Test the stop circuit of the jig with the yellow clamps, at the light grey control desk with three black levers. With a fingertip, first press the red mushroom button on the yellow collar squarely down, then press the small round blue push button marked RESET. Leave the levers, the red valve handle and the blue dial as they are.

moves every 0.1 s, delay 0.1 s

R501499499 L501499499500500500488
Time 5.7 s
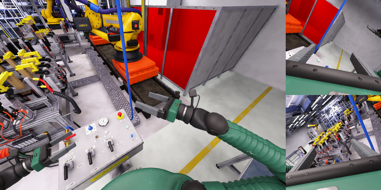C544 R502575325414507550549533581110e623597253 L407630304571507570568465435110e397564226

L503500503500501502500
L506503509500501505484
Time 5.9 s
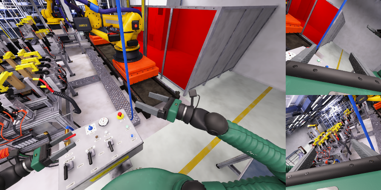C544 R502575325414507550549533581110e623597253 L407630304571507570568465435098e397564226

L509506517500502510500
L513509524500504514488
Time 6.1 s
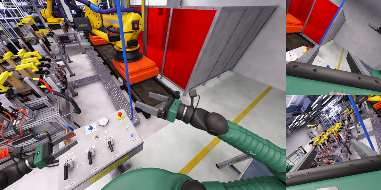C544 R502575325414507550549533581110e623597253 L408631307571510569568468434086e398564227

L516511530500505516500
L517513532499505518488
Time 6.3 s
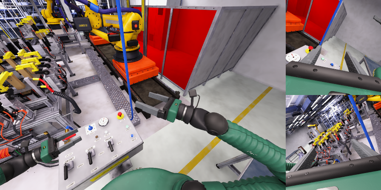C544 R502575325414507550549533581110e623597253 L411633313572518567569476432074e399563230

L517513532499505519500
L517513532499504519488
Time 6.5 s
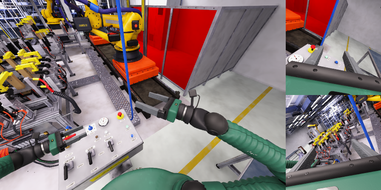C544 R502575325414507550549533580110e623597253 L415636320572528563569484429062e401562234

L516514532500504518500
L516514532500505518488
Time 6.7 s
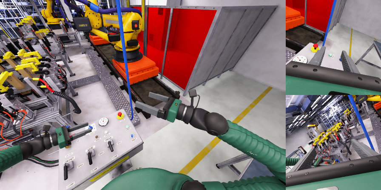C544 R502575325414507550549533580110e623597253 L418640327570538561568493427049e403560238

L515514532499505519500
L514514532499504519488
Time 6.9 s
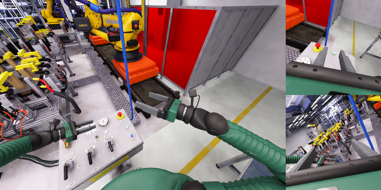C544 R502575325414507550549533580110e623597253 L421643334567546558565502424037e405559243

L515514532500504519500
L515514531500504519488
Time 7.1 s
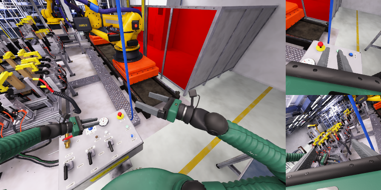C544 R502575325414507550549533580110e623597253 L424646341562555555561510421025e407559247

L514514531500504519500
L513515532500505519487
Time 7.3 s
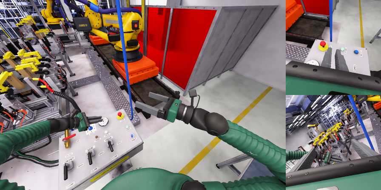C544 R502575325414507550549533580110e623597253 L428650347557563553556517419013e410559252

L513516532499505519500
L513516531499504519500
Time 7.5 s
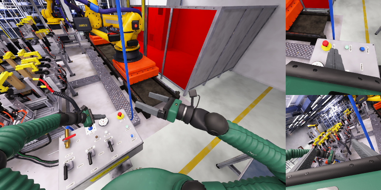C544 R502575325414507550549533580110e623597253 L430653354550570551550524417000e413559257

L512517531500504519500
L512517531500504519500
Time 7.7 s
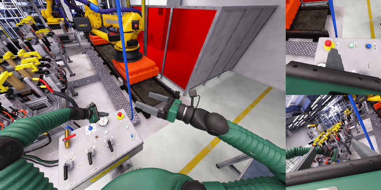C544 R502575325414507550549533580110e623597252 L433657361542577549543530415000e417560263

L511518530500504519500
L511519530500505519500
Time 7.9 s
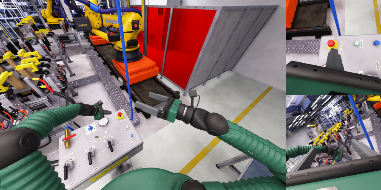C544 R502575325414507550549533580110e623597252 L436661368533582547536535414000e421561269

L511520529500505519500
L510521529500504519500
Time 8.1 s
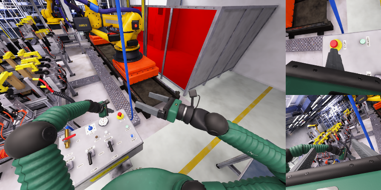C544 R502575325414507550549533580110e623597252 L438665374524586546527539412000e427564276

L509522527500504519500
L508523524500504519500
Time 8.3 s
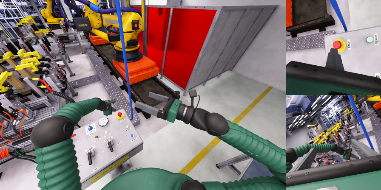C544 R502575325414507550549533580110e623597252 L441670381515588545519542411000e435567282

L506521519501504516500
L503516513501503512500
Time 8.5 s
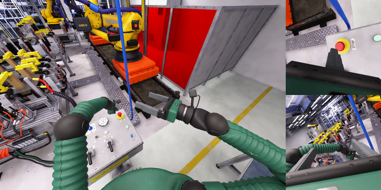C544 R502575325414507550549533580110e623597252 L443675385505590544510543411000e443571288

L500510506501501508500
hold
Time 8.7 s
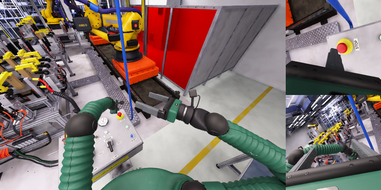C544 R502575325414507550549533580110e622597252 L443679388499590544505544411000e448575291

hold
L498498498500500500500
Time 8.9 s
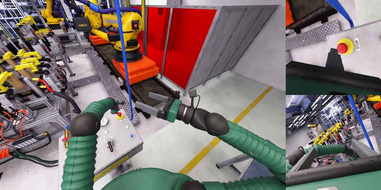C544 R502575325414507550549533580110e622597252 L443679388497589545505545411000e450576292

hold
hold
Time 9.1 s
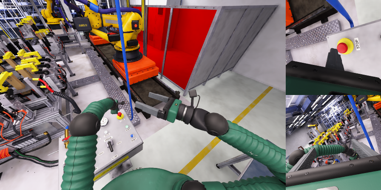C544 R502575325414507550549533581110e623597252 L443679388498589545504545411000e450576292

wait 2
L498498498
L498497498
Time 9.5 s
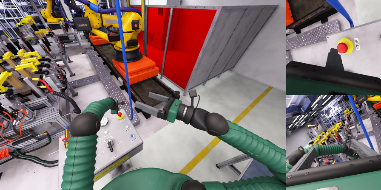C544 R502575325414507550549533581110e623597252 L443679388498589545504545411000e450576292

hold
hold
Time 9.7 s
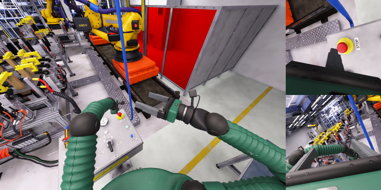C544 R502575325414507550549533581110e623597252 L443679388498589545504545411000e450575292

hold
L501506499
L503514499
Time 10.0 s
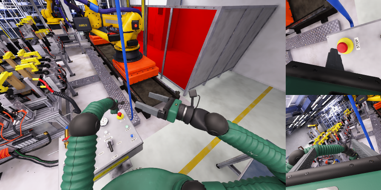C544 R502575325414507550549533581110e623597252 L443679388498589545504545411000e450575292

L503519499
L501520499
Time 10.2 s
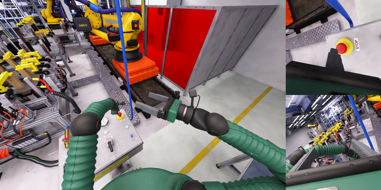C544 R502575325414507550549533581110e623597252 L444682388498589545504545411000e451577293

L500517499
L499515498
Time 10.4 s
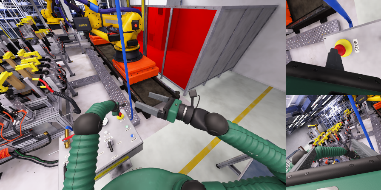C544 R502575325414507550549533581110e623597252 L444686388498589545504545411000e451579294

L499511498
L499510498
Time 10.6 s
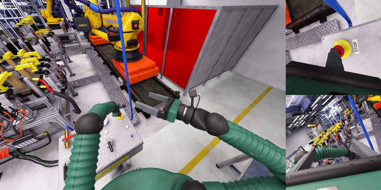C544 R502575325414507550549533581110e623597252 L444690388498589545504545411000e451581295

L499507498
hold
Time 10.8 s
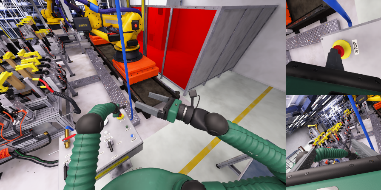C544 R502575325414507550549533581110e623597252 L444692389498589545504545411000e450582296

hold
hold
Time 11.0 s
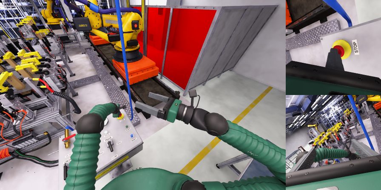C544 R502575325414507550549533581110e622597253 L444692389498589545504546411000e450582296

L501494496
L503485492
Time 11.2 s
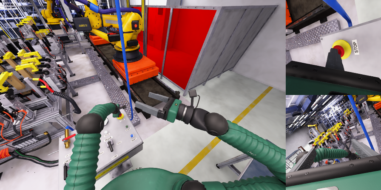C544 R502575325414507550549533581110e622597253 L444692389498589545504545411000e450582297

L511475482499503500500
L519473469498505500500
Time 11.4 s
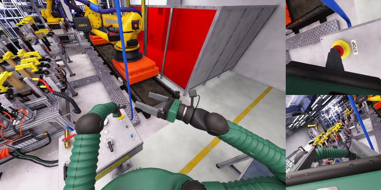C544 R502575325414507550549533580110e623597252 L445689387498589545504545411000e451580294

L525477460498506500500
L528485456498507500500
